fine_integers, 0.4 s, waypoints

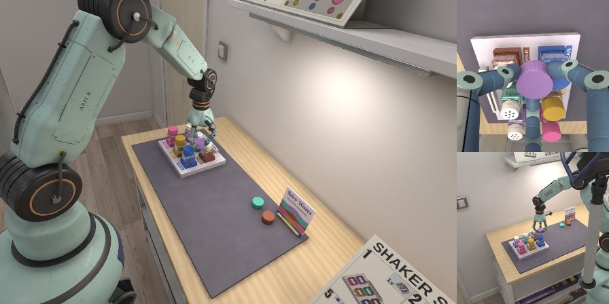R 462 194 144, 0 -1 -100, -84 54 0, 36, tips 0 -23 146, 24 14 146, -24 14 146. Base. Camera 89 -485 685, 49 64 -60, 84 -54 10
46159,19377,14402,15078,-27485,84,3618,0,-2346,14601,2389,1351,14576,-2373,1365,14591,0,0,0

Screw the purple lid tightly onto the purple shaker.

49129,29678,15471,22877,-21513,10,2151,0,-850,13994,410,270,13637,-381,158,13592,4,9,5
